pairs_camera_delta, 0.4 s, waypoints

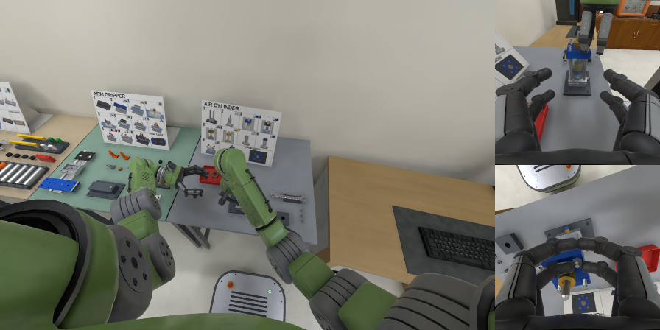R -53 137 742, 0 58 81, -92 -32 23, 0, tips 19 -7 131, 18 6 131, -18 12 130, -18 -13 130. L -193 79 770, 96 26 13, -14 80 -58, 72, tips 18 44 147, 18 -44 147, -18 -43 147, -18 44 146. Base. Camera 830, 0 -59 -81

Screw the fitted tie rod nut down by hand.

R: position x=-2 y=-1 z=+1 rotation rx=+0.0 ry=+5.7 rz=+7.9 thumb thumb_x=+0 thumb_y=+4 thumb_z=-4 index index_x=+0 index_y=-6 index_z=-4 middle middle_x=+0 middle_y=-10 middle_z=-4 ring ring_x=+0 ring_y=+8 ring_z=-3 | L: position x=+0 y=+0 z=+0 grip=-1 thumb thumb_x=+0 thumb_y=+0 thumb_z=+0 index index_x=+0 index_y=+0 index_z=+0 middle middle_x=+0 middle_y=+0 middle_z=+0 ring ring_x=+0 ring_y=+0 ring_z=+1 | base forward=+0 left=+0 turn_left=+0.0
